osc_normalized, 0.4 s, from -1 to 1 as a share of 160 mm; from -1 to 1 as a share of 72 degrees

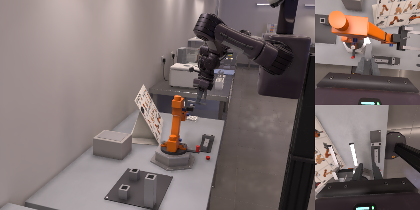R 449 -192 1061, -1 15 -99, -100 -9 0, 27. L 421 22 1112, 26 3 -96, 9 -100 -1, 17. Base. Camera 98 1473 1525, 34 -90 -29, -93 -36 4

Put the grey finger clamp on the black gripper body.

[-0.292, -0.236, -0.110, -0.003, 0.001, -0.002, 0.46, 0.087, -0.113, -0.007, 0.003, 0.013, 0.000, 1.00, 0.000, 0.000, 0.000]
